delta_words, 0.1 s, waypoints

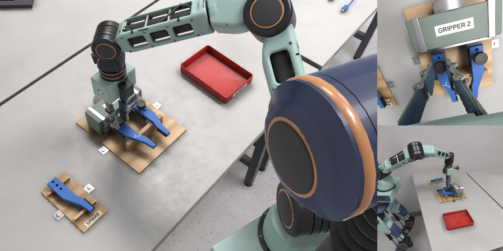R -146 906 684, 0 100 0, 61 0 79, 24. Base. Camera 1845, 4 81 59, 100 -5 0

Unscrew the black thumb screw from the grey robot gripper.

R up 2 away 1 ccw 9 close 9 B500500500
